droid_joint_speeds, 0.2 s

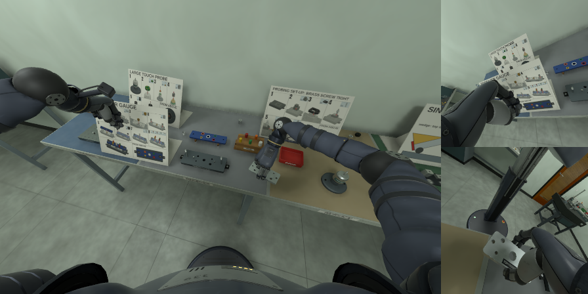R joints 66 38 -84 73 109 -89 -114, 481 -204 81, 0 0 -100, -82 57 0, 52, tips 15 14 125, 24 82 125, 6 82 125, -10 41 57, -21 41 52. L joints 99 77 -90 117 67 -73 53, 519 361 331, 0 -1 -100, -99 -17 0, 0, tips 15 -45 123, 24 -50 125, 6 -51 125, -10 -43 56, -22 -42 51. Torso joints 819. Base. Head 0 50. Camera 128 0 676, 64 0 -77, 0 -100 0

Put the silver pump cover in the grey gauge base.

[0.16, 0.38, 0.22, 0.60, 0.22, 0.42, 1.26, 0.61, 0.000, 0.000, 0.000, 0.000, 0.000, 0.000, 0.000, 0.000, 0.000, 0.000, 0.000, 0.000, 0.000, 0.000, 0.000, 0.00, -0.01, 0.00, -0.02, 0.00, 0.01, -0.01, 1.00, 0.000, 0.000, 0.000, 0.000, 0.000, 0.000, 0.000, 0.000, 0.000, 0.000, 0.000, 0.000, 0.000, 0.000, 0.000, -0.002, 0.000, 0.000, 0.00, 0.00, 0.00]
